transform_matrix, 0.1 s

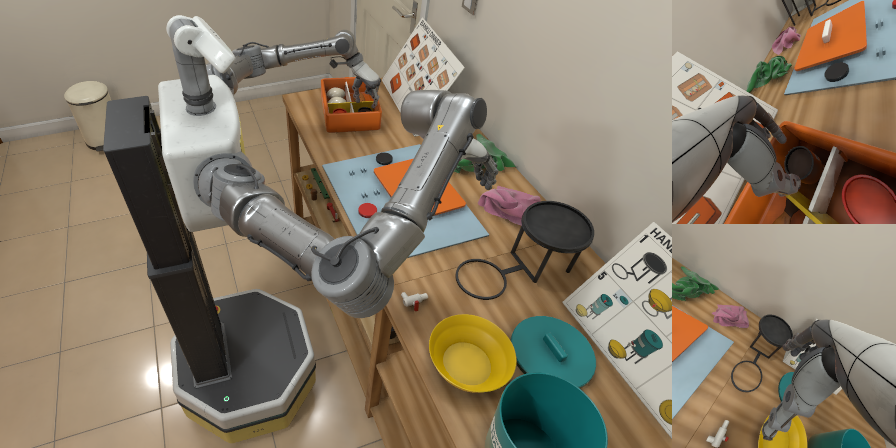R 553 -330 1241, 0 0 -100, 100 0 0, 104, tips 9 -10 133, 25 112 135, 7 113 135, -11 113 131. L 638 476 943, 0 1 -100, -69 72 0, 35, tips 13 -14 134, 16 -81 136, 7 -49 68, -12 -47 60. Base. Camera 83 -1002 1919, 20 66 -72, 96 -28 0
right matrix: 0.000 1.000 -0.002 0.553 1.000 0.000 -0.002 -0.330 -0.002 -0.002 -1.000 1.241; gripper: 0.104; thumb: 0.009 -0.010 0.133; index: 0.025 0.112 0.135; middle: 0.007 0.113 0.135; ring: -0.011 0.113 0.131
left matrix: -0.722 -0.692 0.004 0.638 -0.692 0.722 0.007 0.476 -0.007 0.002 -1.000 0.943; gripper: 0.035; thumb: 0.013 -0.014 0.134; index: 0.016 -0.081 0.136; middle: 0.007 -0.049 0.068; ring: -0.012 -0.047 0.060
base: 0.000 0.000 0.000

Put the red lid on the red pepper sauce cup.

right matrix: 0.000 1.000 -0.001 0.553 1.000 0.000 -0.001 -0.330 -0.001 -0.001 -1.000 1.241
left matrix: -0.722 -0.692 -0.005 0.639 -0.692 0.722 0.002 0.475 0.002 0.004 -1.000 0.972; gripper: 0.033; thumb: 0.013 -0.017 0.134; index: 0.016 -0.084 0.136; middle: 0.007 -0.048 0.074; ring: -0.011 -0.044 0.067
